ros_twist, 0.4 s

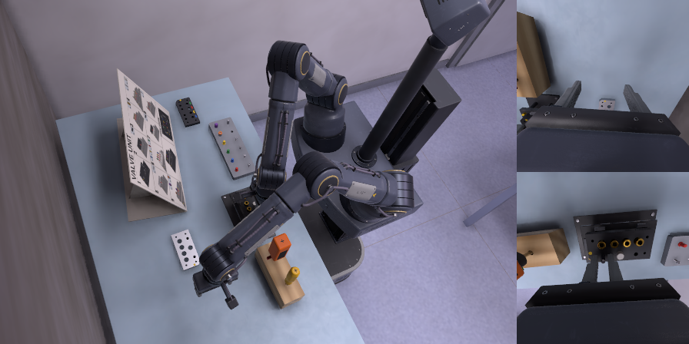R 389 42 105, 0 0 -100, 0 -100 0, 18. L 617 216 132, 0 0 -100, 100 -1 0, 80. Base. Camera 773 490 1349, -30 -40 -86, -90 42 12

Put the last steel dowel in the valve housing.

right_twist: {linear: {x: -0.003, y: -0.032, z: 0.093}, angular: {x: 0.00, y: 0.00, z: -0.02}}
right_gripper: {position: 0.023}
left_twist: {linear: {x: 0.000, y: 0.000, z: 0.000}, angular: {x: 0.00, y: 0.00, z: 0.00}}
left_gripper: {position: 0.080}
cmd_vel: {linear: {x: 0.000, y: 0.000}, angular: {z: 0.000}}
